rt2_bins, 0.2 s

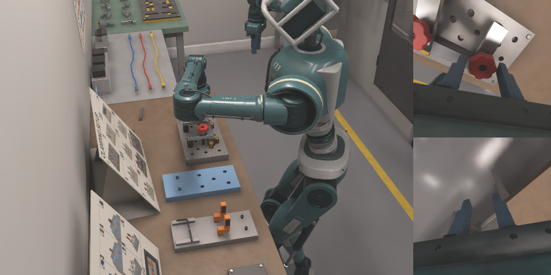R 267 -348 227, 0 0 -100, 15 99 0, 35. L 418 -11 103, 0 -1 -100, 66 -75 1, 51. Base. Camera -68 1483 1108, 24 -78 -58, -96 -27 -3

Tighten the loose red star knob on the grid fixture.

0 128 128 128 128 128 128 173 128 127 128 128 130 218 137 128 128 128
